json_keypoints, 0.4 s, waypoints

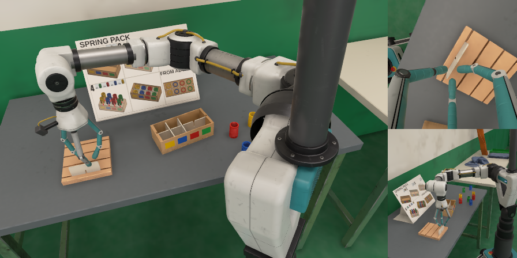R 580 16 72, 0 0 -100, 73 -69 0, 21, tips 0 -17 200, 15 9 200, -15 8 200. Base. Camera -19 341 713, 41 -62 -67, -85 -52 -3
{"arm": {"points": [579.6, 15.8, 192.4, 564.8, 30.2, 72.4, 594.8, 1.8, 72.4], "thumb": [0.0, -17.1, 199.7], "index": [14.8, 8.6, 199.6], "middle": [-14.7, 8.4, 199.6]}, "base": [0.0, 0.0, 0.000]}

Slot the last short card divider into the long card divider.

{"arm": {"points": [579.6, 15.4, 175.5, 564.6, 29.8, 55.6, 594.5, 1.2, 55.5], "thumb": [0.0, -17.2, 199.7], "index": [14.5, 8.3, 199.4], "middle": [-14.6, 9.0, 199.6]}}
